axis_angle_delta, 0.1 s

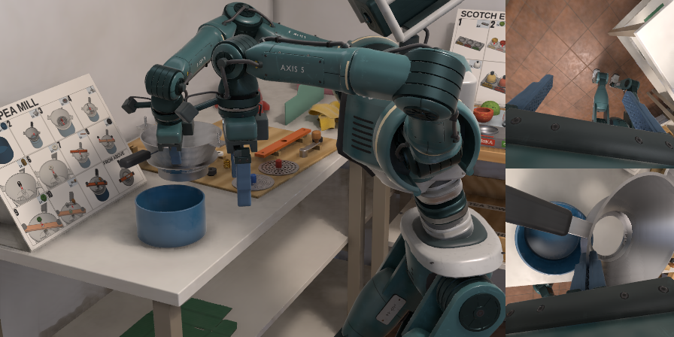R 488 -121 1030, -6 -43 -90, -12 -89 43, 2. L 382 303 1136, 0 0 -100, 0 -100 0, 110. Base. Camera 469 1555 1658, -8 -93 -37, -100 9 -3

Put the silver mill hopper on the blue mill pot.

right position: 1.5 4.4 0.1; rotation: -0.71 -0.51 0.49 0.4; gripper: 0.0
left position: 0.0 0.0 0.0; rotation: -0.81 -0.54 0.23 0.1
base: 0.0 0.0 0.0
